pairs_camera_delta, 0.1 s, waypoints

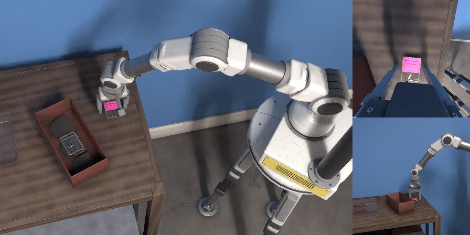R -207 -33 1674, -13 36 92, 96 -19 20, 70. Camera 1485, 9 -47 -88

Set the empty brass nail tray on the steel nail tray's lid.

position x=+0 y=+0 z=-1 grip=-24
